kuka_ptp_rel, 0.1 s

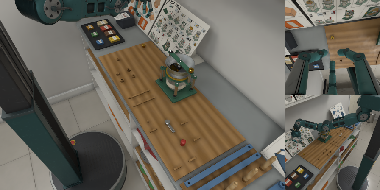R joints -37 62 42 15 -67 157, 579 412 251, 1 0 -100, -51 -86 0, 32, tips 0 -24 152, 21 12 153, -21 12 152. Torso joints 742. Base. Camera 147 -682 864, 24 61 -76, 93 -36 0

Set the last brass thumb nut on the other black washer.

PTP_REL {A1 -0.02, A2 -0.07, A3 -0.29, A4 0.03, A5 0.36, A6 -0.09}
GRIP(32.6)
SET_torso({t1 -10.3})
